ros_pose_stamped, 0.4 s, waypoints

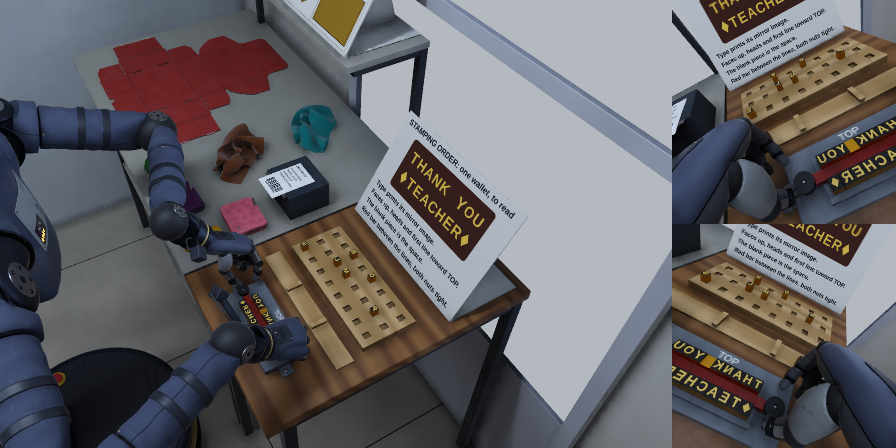R 489 -316 41, -1 24 -97, 99 13 2, 21, tips 18 20 125, 15 69 126, 7 43 74, -10 40 66, -21 39 60. L 468 -132 42, 6 -24 -97, -99 -13 -3, 11, tips 12 -31 123, 15 -69 125, 7 -43 74, -10 -40 66, -22 -39 60. Camera 346 -934 1061, 26 63 -73, 92 -38 0
right_pose: {position: {x: 0.4892, y: -0.3165, z: 0.0406}, orientation: {x: -0.652, y: -0.748, z: -0.087, w: 0.086}}
right_gripper: {position: 0.0207}
right_thumb: {thumb_x: 0.0180, thumb_y: 0.0203, thumb_z: 0.1253}
right_index: {index_x: 0.0152, index_y: 0.0686, index_z: 0.1257}
right_middle: {middle_x: 0.0067, middle_y: 0.0434, middle_z: 0.0743}
right_ring: {ring_x: -0.0095, ring_y: 0.0399, ring_z: 0.0660}
right_little: {little_x: -0.0213, little_y: 0.0386, little_z: 0.0599}
left_pose: {position: {x: 0.4684, y: -0.1324, z: 0.0421}, orientation: {x: 0.746, y: -0.654, z: 0.101, w: 0.070}}
left_gripper: {position: 0.0105}
left_thumb: {thumb_x: 0.0120, thumb_y: -0.0305, thumb_z: 0.1232}
left_index: {index_x: 0.0150, index_y: -0.0687, index_z: 0.1249}
left_middle: {middle_x: 0.0067, middle_y: -0.0434, middle_z: 0.0745}
left_ring: {ring_x: -0.0098, ring_y: -0.0399, ring_z: 0.0655}
left_little: {little_x: -0.0217, little_y: -0.0386, little_z: 0.0597}

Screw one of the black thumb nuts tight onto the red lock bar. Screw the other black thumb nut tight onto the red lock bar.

right_pose: {position: {x: 0.4805, y: -0.3170, z: 0.0407}, orientation: {x: -0.606, y: -0.785, z: -0.085, w: 0.092}}
right_gripper: {position: 0.0000}
right_thumb: {thumb_x: 0.0204, thumb_y: 0.0363, thumb_z: 0.1224}
right_index: {index_x: 0.0151, index_y: 0.0686, index_z: 0.1257}
right_middle: {middle_x: 0.0066, middle_y: 0.0434, middle_z: 0.0734}
right_little: {little_x: -0.0211, little_y: 0.0386, little_z: 0.0599}
left_pose: {position: {x: 0.4563, y: -0.1370, z: 0.0411}, orientation: {x: 0.783, y: -0.610, z: 0.106, w: 0.064}}
left_gripper: {position: 0.0065}
left_thumb: {thumb_x: 0.0163, thumb_y: -0.0339, thumb_z: 0.1224}
left_index: {index_x: 0.0148, index_y: -0.0688, index_z: 0.1249}
left_middle: {middle_x: 0.0066, middle_y: -0.0434, middle_z: 0.0746}
left_little: {little_x: -0.0215, little_y: -0.0386, little_z: 0.0598}
